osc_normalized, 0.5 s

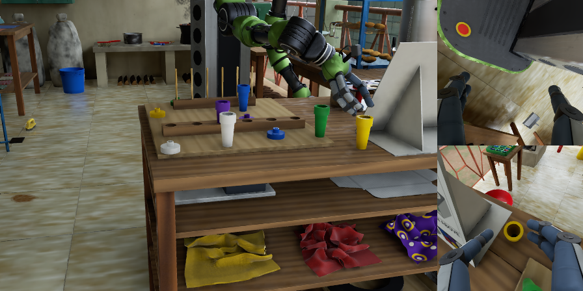R 822 -252 910, 68 15 -72, 20 -98 -1, 56, tips 0 -37 146, 12 36 146, -12 36 147. L 37 206 525, -38 -14 -91, -86 -31 41, 126, tips 0 75 145, 12 -74 147, -12 -74 146. Base. Camera 1486 -1169 1179, -76 55 -33, 58 81 1

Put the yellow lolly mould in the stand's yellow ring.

[0.010, -0.002, -0.003, 0.001, 0.001, 0.009, 0.11, 0.000, 0.000, 0.000, 0.000, 0.000, 0.000, 0.000, 0.000, 0.000, 0.000, 0.000, 0.000, 0.000, 0.000, 0.000, -1.00, 0.000, 0.000, 0.000, 0.000, 0.000, 0.000, 0.000, 0.000, 0.000, 0.000, 0.000, 0.000]
